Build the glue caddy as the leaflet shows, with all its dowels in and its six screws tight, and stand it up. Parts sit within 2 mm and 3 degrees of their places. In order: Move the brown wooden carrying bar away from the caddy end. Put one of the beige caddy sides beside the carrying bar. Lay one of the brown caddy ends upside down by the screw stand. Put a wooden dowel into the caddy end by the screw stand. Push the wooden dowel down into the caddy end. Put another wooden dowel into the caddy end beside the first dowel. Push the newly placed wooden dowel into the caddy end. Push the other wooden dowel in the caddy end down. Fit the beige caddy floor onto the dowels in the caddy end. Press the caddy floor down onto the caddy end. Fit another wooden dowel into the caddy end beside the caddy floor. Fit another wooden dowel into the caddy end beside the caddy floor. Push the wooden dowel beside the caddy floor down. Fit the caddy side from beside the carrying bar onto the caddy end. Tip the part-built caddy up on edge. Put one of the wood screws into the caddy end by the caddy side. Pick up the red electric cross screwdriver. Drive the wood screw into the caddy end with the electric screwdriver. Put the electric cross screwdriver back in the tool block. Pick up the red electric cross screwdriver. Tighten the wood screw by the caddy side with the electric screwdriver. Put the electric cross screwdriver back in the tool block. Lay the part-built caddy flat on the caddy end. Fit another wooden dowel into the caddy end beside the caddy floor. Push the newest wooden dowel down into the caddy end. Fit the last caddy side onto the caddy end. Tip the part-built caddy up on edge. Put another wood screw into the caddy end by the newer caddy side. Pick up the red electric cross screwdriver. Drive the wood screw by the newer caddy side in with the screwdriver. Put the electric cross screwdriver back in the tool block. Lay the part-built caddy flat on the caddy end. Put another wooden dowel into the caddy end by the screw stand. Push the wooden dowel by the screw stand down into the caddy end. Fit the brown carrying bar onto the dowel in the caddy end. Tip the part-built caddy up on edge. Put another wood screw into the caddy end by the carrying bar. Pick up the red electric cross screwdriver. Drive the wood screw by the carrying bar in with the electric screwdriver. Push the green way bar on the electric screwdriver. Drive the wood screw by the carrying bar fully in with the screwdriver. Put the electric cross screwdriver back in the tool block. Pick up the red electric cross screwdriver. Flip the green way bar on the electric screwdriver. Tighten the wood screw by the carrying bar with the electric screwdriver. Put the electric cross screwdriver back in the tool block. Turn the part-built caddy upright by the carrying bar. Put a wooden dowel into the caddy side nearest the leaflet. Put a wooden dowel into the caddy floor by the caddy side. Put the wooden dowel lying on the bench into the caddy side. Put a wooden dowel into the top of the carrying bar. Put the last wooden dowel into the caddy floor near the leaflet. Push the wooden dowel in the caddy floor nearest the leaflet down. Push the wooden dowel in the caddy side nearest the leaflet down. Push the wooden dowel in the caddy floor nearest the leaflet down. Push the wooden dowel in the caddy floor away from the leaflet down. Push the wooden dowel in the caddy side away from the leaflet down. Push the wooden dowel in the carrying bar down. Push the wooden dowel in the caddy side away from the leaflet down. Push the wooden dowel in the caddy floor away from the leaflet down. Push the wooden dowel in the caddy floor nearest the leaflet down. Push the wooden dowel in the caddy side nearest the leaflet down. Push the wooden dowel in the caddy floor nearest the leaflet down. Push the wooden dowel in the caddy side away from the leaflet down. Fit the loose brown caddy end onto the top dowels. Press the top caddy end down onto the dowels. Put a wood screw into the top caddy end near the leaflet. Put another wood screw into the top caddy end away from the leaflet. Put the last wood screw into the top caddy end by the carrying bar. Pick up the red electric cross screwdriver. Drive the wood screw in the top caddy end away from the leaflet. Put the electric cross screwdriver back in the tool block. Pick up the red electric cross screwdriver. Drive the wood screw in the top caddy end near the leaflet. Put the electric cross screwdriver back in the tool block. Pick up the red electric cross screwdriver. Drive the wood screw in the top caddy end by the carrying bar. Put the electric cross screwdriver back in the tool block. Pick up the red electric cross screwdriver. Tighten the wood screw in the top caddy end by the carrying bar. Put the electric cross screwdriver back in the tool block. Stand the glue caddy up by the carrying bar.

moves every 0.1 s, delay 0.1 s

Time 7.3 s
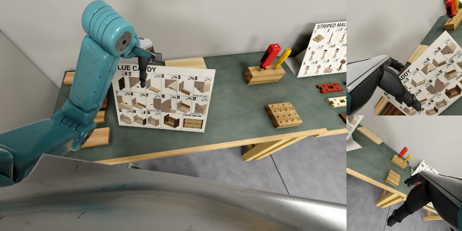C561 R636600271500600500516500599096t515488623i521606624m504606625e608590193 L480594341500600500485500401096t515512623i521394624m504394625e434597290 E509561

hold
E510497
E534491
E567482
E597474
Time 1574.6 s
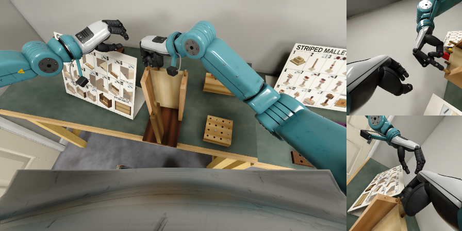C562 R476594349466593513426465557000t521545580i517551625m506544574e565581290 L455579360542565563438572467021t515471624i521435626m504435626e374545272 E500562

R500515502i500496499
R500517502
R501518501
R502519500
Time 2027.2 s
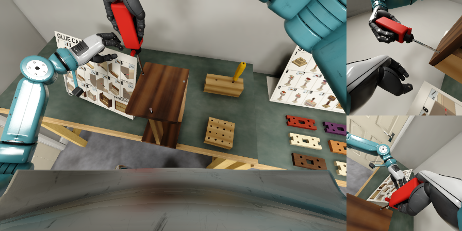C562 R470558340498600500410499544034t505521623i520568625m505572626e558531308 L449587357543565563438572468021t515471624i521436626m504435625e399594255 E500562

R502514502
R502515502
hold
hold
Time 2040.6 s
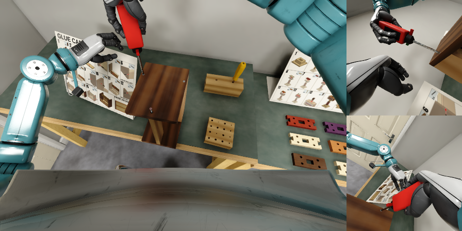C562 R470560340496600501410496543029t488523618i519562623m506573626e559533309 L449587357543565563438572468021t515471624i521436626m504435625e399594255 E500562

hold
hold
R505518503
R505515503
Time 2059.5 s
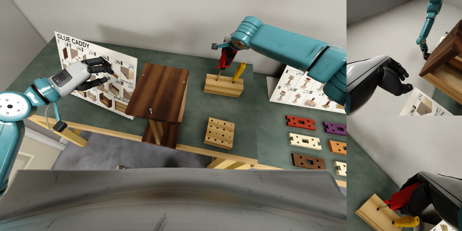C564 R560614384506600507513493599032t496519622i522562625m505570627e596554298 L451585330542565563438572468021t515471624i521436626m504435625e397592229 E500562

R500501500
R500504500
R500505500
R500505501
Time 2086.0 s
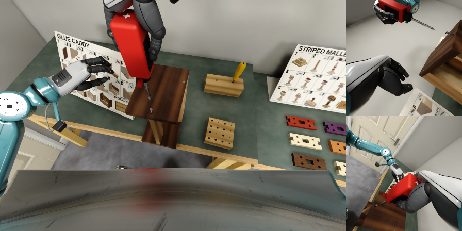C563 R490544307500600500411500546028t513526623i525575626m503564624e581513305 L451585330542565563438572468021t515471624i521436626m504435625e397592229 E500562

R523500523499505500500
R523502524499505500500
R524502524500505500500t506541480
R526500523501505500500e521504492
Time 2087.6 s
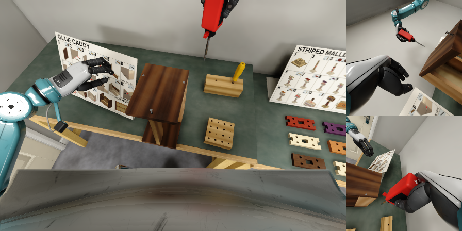C564 R531545347500600500429500570028t517526624i524575626m504563623e606522296 L451586331542565563438572468021t515471624i521436626m504435625e398592228 E500562

R517518517500508499500
R515522517500508499500
R513524517500508500500e505508497
R513525517500508500500
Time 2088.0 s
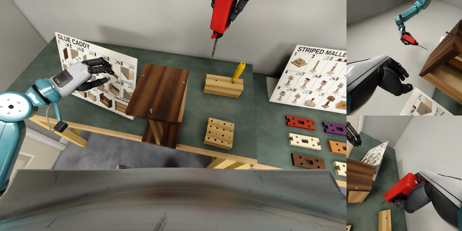C562 R534555354501600499438501579028t517526624i524575626m504563623e604528292 L446587330543565563438572468021t515471624i521436626m504435625e392593228 E500562

R515523517501508500500
R515522516501507500500
R515521516500508500500
R515522517500508500500
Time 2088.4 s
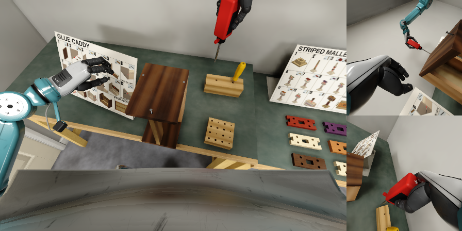C564 R545564362501600500447501585028t517526624i524575626m504563624e610530294 L451585330542565563438572468021t515471624i521436626m504435625e397592228 E500562

R514522517500508500500
R514522516500508500500
R514523515501507501500
R513526515501506500500
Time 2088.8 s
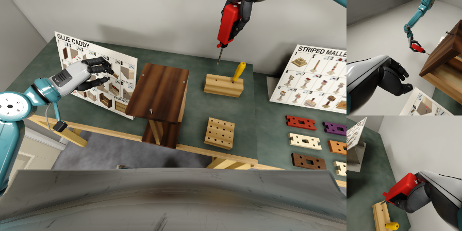C564 R551573369501600499457501590028t517526624i524575626m504563624e609534294 L451585331542565563438572467021t515471624i521436626m504435625e397592229 E500562

R512527515500506500500
R511526515500505500500e495508503
R511526515501505500500e495508503
R510527515501505500500e493510503
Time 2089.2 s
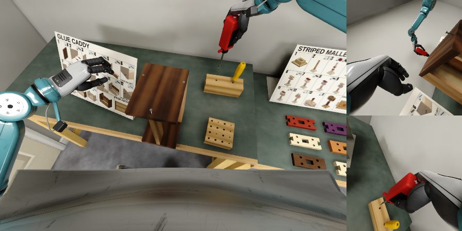C564 R556585376500600499465501594028t517526624i523575626m504563624e608538295 L451586331542565563438572467021t515471624i521436626m504435625e397592228 E500562

R509528512500505500500
R508527510500504500500
R505525506
R502520503
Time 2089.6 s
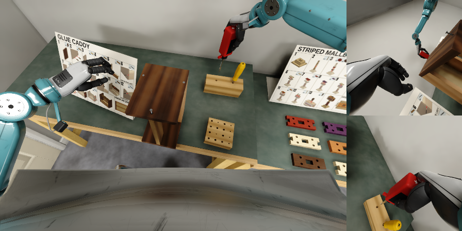C564 R560598381500600499471501596028t517526624i523575626m504563624e604544296 L451586331542565563438572468021t515471624i521436626m504435625e398592228 E500562

R500513501
R499508500t502541479i497459482m502498499
hold
hold
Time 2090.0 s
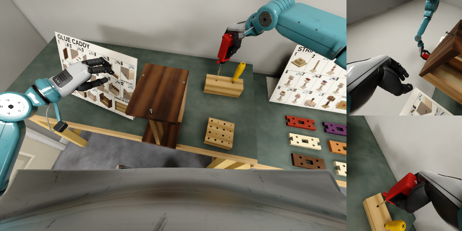C564 R561605382501600500472500596028t517526624i523575626m504563624e603547296 L451586331542565563438572468021t515471624i521436626m504435625e398592228 E500562

hold
hold
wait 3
R501503499
R501507498
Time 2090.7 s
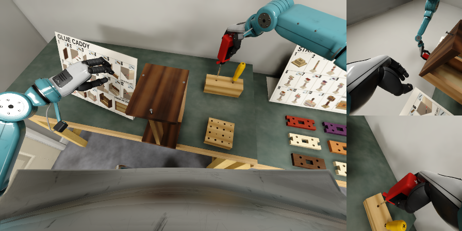C564 R561605382500600500472500596028t517526624i523575626m504563623e603547296 L451586331542565563438572468021t515471624i521436626m504435625e398592228 E500562

R501508498
R500506499
R500505499
R500504499
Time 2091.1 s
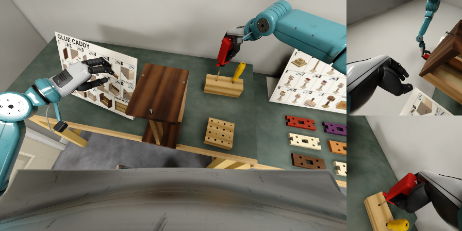C564 R561608381500600500472500596028t517526624i523575626m504563623e603549296 L451586331542565563438572468021t515471624i521436626m504435625e398592228 E500562

R500503499
hold
R499500500
hold
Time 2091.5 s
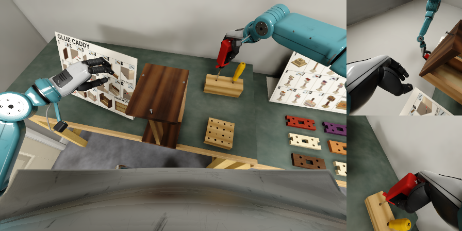C564 R561610381501600500472500596028t517526624i523575626m504563623e603550296 L451586331542565563438572468021t515471624i521436626m504435625e398592228 E500562

hold
hold
R501499499
R501500498
hold
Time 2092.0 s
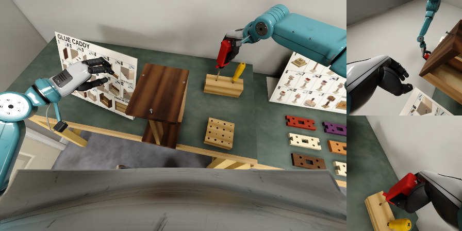C564 R561610381501600500472500596028t517526624i523575626m504563623e603550296 L451586331542565563438572468021t515471624i521436626m504435625e398592228 E500562

hold
hold
R499499501
R500500501
R500500501
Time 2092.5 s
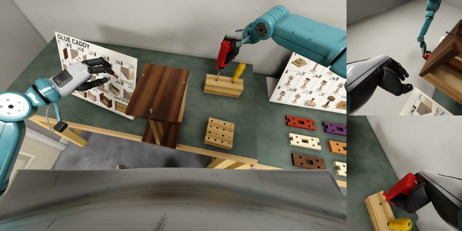C564 R561610381500600500472500596028t517526624i523575626m504563623e603550296 L451586331542565563438572468021t515471624i521436626m504435625e398592228 E500562

R500499501
hold
hold
hold
R500502500
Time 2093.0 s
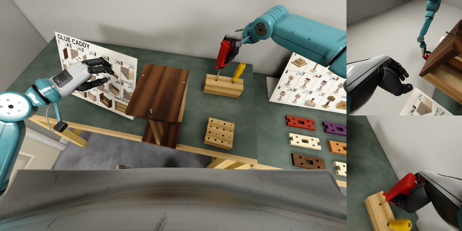C564 R561610381500600500472500596028t517526624i523575626m504563623e603550296 L451586331542565563438572468021t515471624i521436626m504435625e398592228 E500562

R500504500
R500505499
R500504499
hold
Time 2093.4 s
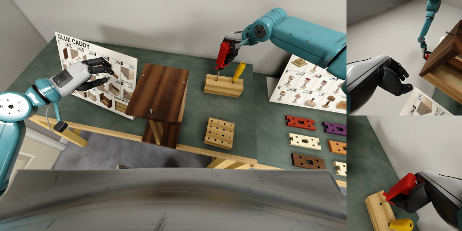C564 R561612381500600500472500596028t517526624i523575626m504563623e602551296 L451586331542565563438572468021t515471624i521436626m504435625e398592228 E500562

R500500500t502541480
hold
hold
R500500500
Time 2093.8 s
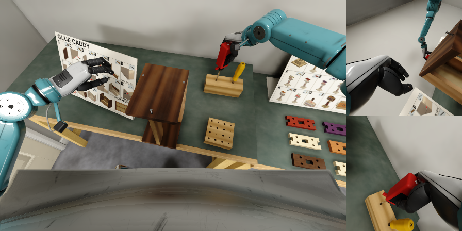C564 R561613381500600500472500596028t516526624i524575626m504563624e602551296 L451586331542565563438572468021t515471624i521436626m504435625e398592228 E500562

R500502500
R499503500
R499503500
hold
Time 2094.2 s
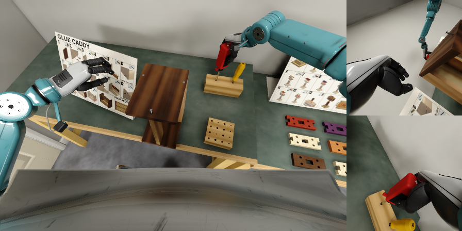C564 R561614381500600500472500596028t516526624i524575626m504563624e602552296 L451586331542565563438572468021t515471624i521436626m504435625e398592228 E500562

R500500500
hold
hold
R500503500
R500508500
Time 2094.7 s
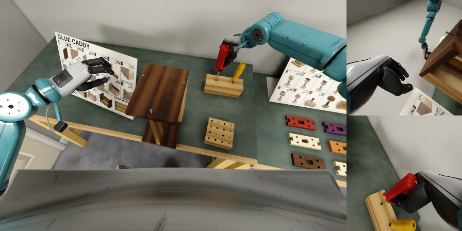C564 R561615381500600500472500596028t516526624i524575626m504563624e601552296 L451586331542565563438572468021t515471624i521436626m504435625e398592228 E500562

R500512499
R500512499
R500507499
hold
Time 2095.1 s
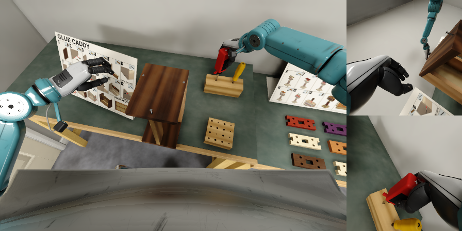C564 R561620381500600500472500596028t516526624i524575626m504563624e600554296 L451586331542565563438572467021t515471624i521436626m504435625e398592228 E500562

hold
hold
R500504500e500499501
R500509500e498501502
R499510500
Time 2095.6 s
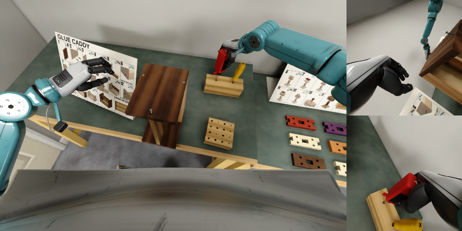C564 R561621381501600500472500596028t516526624i524575626m504563624e600555296 L451586331542565563438572467021t515471624i521436626m504435625e398592229 E500562

R499509500
R500507500
R500506500
hold
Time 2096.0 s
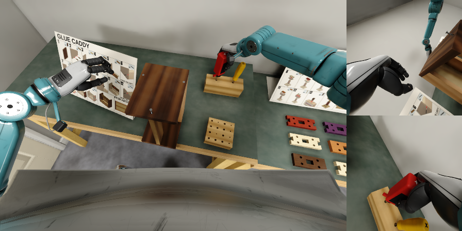C564 R561625381501600500472500596028t515526624i524575626m504563624e598556296 L451585330542565563438572468021t515471624i521436626m504435625e397592229 E500562

hold
hold
R499500500t502522493i497478494m501498500
Rt500499500i500499500m500499500
Ri500501500m500501500
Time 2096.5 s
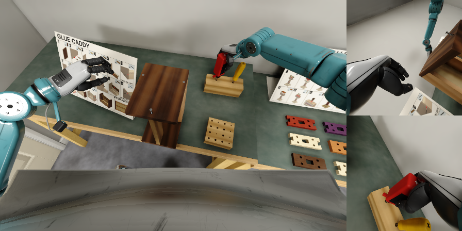C564 R561626381500600500472500596029t515525624i524575626m503563624e598556296 L451585330542565563438572468021t515471624i521436626m504435625e397592229 E500562

Rt500499500i500502500m500503500
Rt500500499i499502500m500504500
Rt500499499i499502500m500504500
Rt501493500i499505500m501509501
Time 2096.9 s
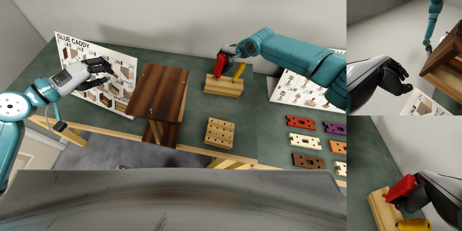C564 R561626381500600500472500596035t515522623i524579626m503567624e598556296 L451585330542565563438572468021t515471624i521436626m504435625e397592229 E500562

Ri498504499m501510501
Rt500492501i498506499m501514501
Rt500492501i499507500m500511501
Ri499504500m500506500
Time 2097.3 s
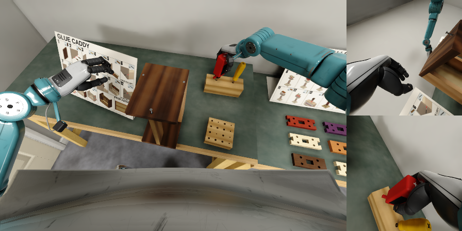C564 R561626381500600500472500596052t515515624i522584625m504579625e598556296 L451585331542565563438572468021t515471624i521436626m504435625e397592229 E500562

Rt500497500i499500500m500502500
Rt500495500i500502500m500504500
Rt500491500i500507500m500509500
Ri500506500
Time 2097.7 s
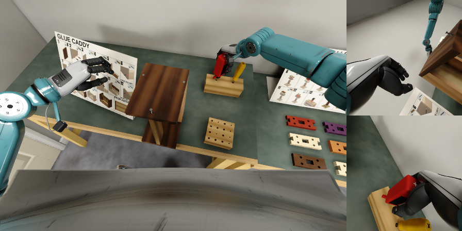C563 R561626381500600500472500596063t515509624i521588625m504585625e598556296 L451585331542565563438572468021t515471624i521436626m504435625e397592229 E500562

Ri500502500m500505500
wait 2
R501499500
R501497500
R500495500
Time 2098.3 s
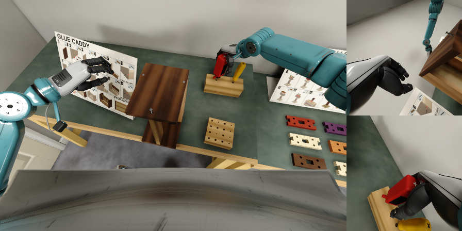C563 R561625381500600500472500596075t515502625i521592626m504592625e599556296 L451585331542565563438572468021t515471624i521436626m504435625e397592229 E500562

R500493500
R499492500
R498493501500499500500
R497496501500497500500t500501500m500499500
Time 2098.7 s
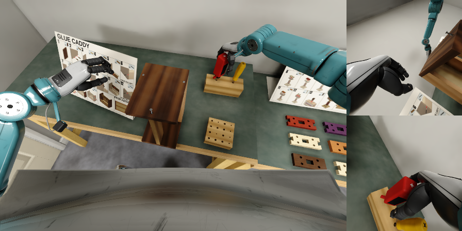C564 R561623381500600500472500596075t515502625i521592626m504592625e599555296 L451585331542565563438572468021t515471624i521436626m504435625e397592229 E500562

R495499502500494500500t500506500i500497500m500498500
R495503502500495500500t500504500i500496500m500495500
R497507501t500504500i500496500m500495500
R499508500500499500500t500504500i500496500m500495500
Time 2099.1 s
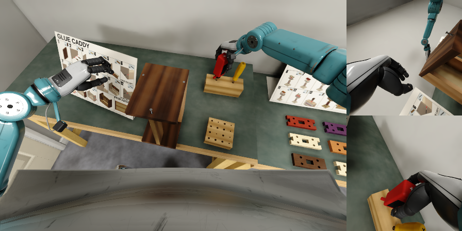C563 R559623382500600500466500594067t515506625i521589626m504588625e597556297 L451585331542565563438572468021t515471624i521436626m504435625e397592229 E500562

R500507500t499500500i500501500m500500501
R500505500t500504500i500498500m500499500
R500504500t500501500m500498500
Ri500499500m500499500
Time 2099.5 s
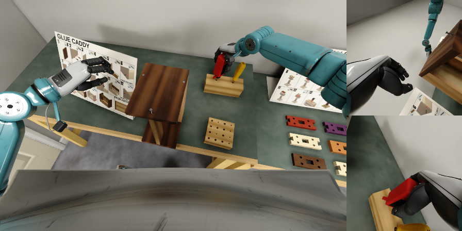C563 R559625382500600500465500594064t515508625i521587626m504586626e597557297 L451585331542565563438572468021t515471624i521436626m504435625e397592229 E500562

Rt500505500i500497500m500497500
Rt500506500i500496500
Rt500506500i500496500m500497500
Rt500498500i500499500m500499500
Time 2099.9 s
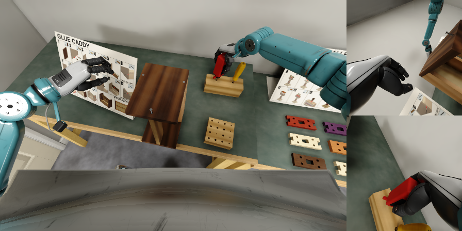C563 R559626382500600500465500594054t515513625i521583626m504583625e597557297 L451585331542565563438572468021t515471624i521436626m504435625e397592229 E500562

Rt500496500
Rt500495500m500501500
R500501500
hold
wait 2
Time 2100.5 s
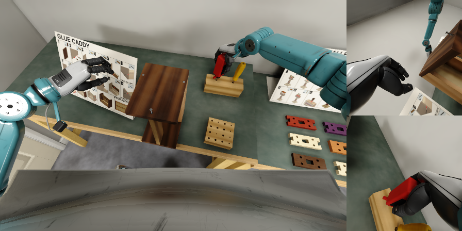C563 R559626382500600500465500594058t515510625i521582625m504583625e596557297 L451585331542565563438572468021t515471624i521436626m504435625e397592229 E500562

R497503498t500500499
R494504497
R494504498
hold
hold
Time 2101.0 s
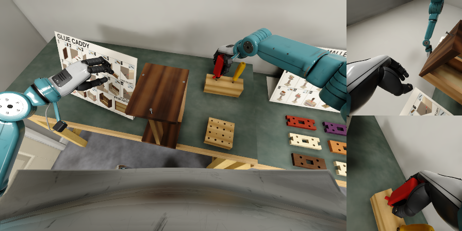C562 R553628380500600500466500594058t515509624i521582625m504583625e591559295 L446587329543565563438572468021t515471624i521436626m504435625e392593228 E500562

Rt500501501
R500501500
hold
Rt500501500
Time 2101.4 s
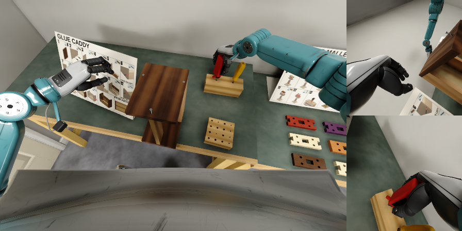C562 R553628379500600500465500594057t515510624i521582625m504583625e591559295 L446587330543565563438572468021t515471624i521436626m504435625e392593228 E500562

hold
Ri500498500m500497500
Rt500503500m500499500
Rt500507500i500495500m500498500
Ri500497500
